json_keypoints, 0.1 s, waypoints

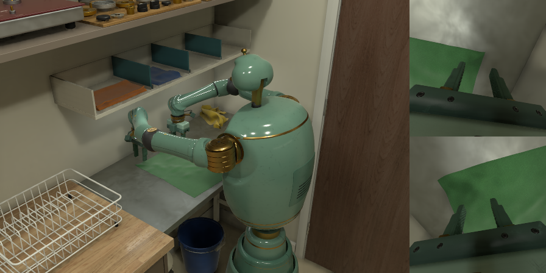R 560 -77 920, -2 5 -100, -100 5 2, 50. L 635 114 907, 1 3 -100, 100 -4 1, 50. Base. Camera -638 1239 1919, 54 -69 -48, -79 -61 -1
{"right": {"points": [562.4, -83.0, 1039.6, 594.8, -79.0, 919.0, 525.2, -75.6, 920.5]}, "left": {"points": [634.3, 109.5, 1027.2, 670.0, 112.0, 907.5, 600.5, 115.1, 907.1]}, "base": [0.0, 0.0, 0.000]}

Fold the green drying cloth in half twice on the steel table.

{"right": {"points": [599.6, -111.0, 1031.3, 631.9, -113.5, 910.6, 562.3, -109.2, 912.0]}, "left": {"points": [629.3, 105.1, 1028.7, 664.7, 107.9, 908.9, 595.1, 111.1, 908.7]}, "base": [0.1, 0.0, 0.000]}
